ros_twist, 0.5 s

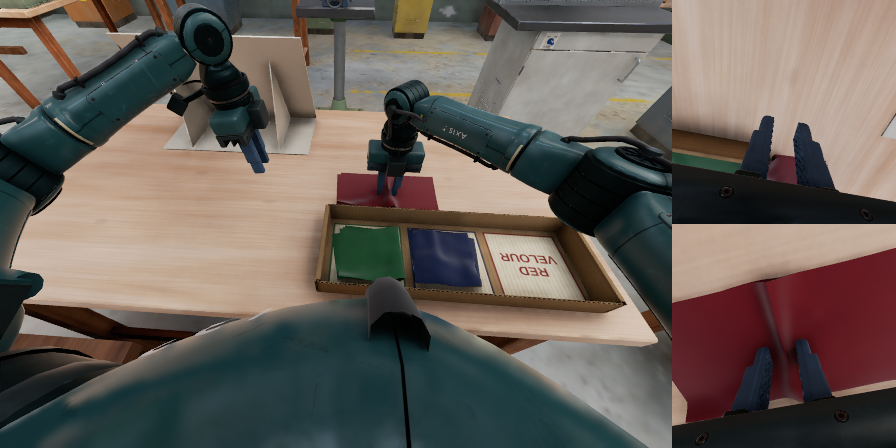R 557 -31 14, 0 0 -100, 11 -99 0, 25. L 474 230 123, 2 -13 -99, 100 8 0, 21. Base. Head 10 52. Camera 103 13 441, 61 11 -79, 17 -98 0

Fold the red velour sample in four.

right_twist: {linear: {x: -0.001, y: -0.001, z: 0.000}, angular: {x: 0.00, y: 0.00, z: 0.00}}
right_gripper: {position: 0.022}
left_twist: {linear: {x: 0.000, y: 0.000, z: 0.000}, angular: {x: 0.00, y: 0.00, z: 0.00}}
left_gripper: {position: 0.021}
cmd_vel: {linear: {x: 0.000, y: 0.000}, angular: {z: 0.000}}
head: {pan: 0.00, tilt: 0.00}
